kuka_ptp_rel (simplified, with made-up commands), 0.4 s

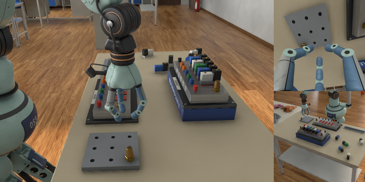R joints 29 21 107 6 45 -75, 394 -222 937, 0 0 -100, 74 67 0, 33, tips 0 -25 147, 22 12 147, -21 12 146. Torso joints 255. Base. Camera 381 -812 1294, 7 89 -44, 100 -9 -2

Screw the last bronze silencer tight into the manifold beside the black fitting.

PTP_REL {A1 3.44, A2 2.98, A3 -4.00, A4 0.43, A5 1.18, A6 -42.93}
GRIP(33.1)
